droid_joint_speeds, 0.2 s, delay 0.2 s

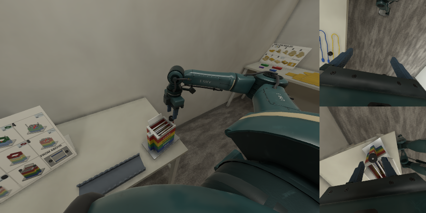R joints 79 69 -80 113 -94 91 144, 409 -315 193, 1 0 -100, -98 17 -1, 50. L joints 91 138 -86 140 -87 94 -88, 131 459 227, 0 0 -100, -100 0 0, 110. Torso joints 440. Base. Head -32 40. Camera 101 -45 578, 65 -41 -64, -53 -85 0

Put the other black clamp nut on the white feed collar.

[0.00, 0.00, 0.00, 0.00, 0.00, 0.01, 0.00, 0.55, 0.00, 0.00, 0.00, 0.00, 0.00, 0.00, 0.00, 0.00, 0.000, 0.000, 0.000, 0.00, 0.00, 0.00]
